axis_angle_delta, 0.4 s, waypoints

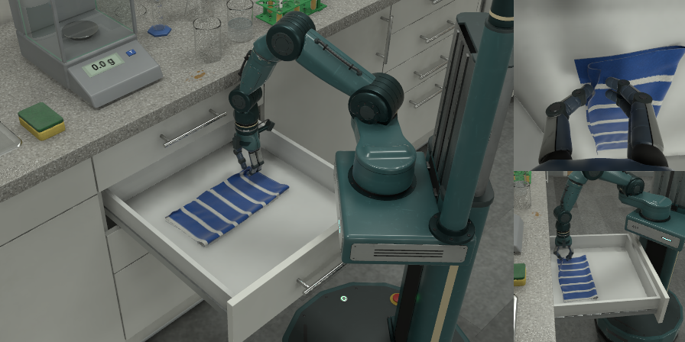R 359 -290 649, -2 2 -100, -70 72 3, 16, tips 0 -16 122, 10 15 123, -10 14 123. Camera 307 1174 1853, 2 -77 -64, -100 -2 0

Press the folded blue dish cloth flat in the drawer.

position: -0.8 1.9 5.2; rotation: 0.03 -0.99 -0.10 0.6; gripper: 2.2; thumb: 0.0 -0.4 0.0; index: 0.0 0.4 0.0; middle: 0.0 0.4 0.0
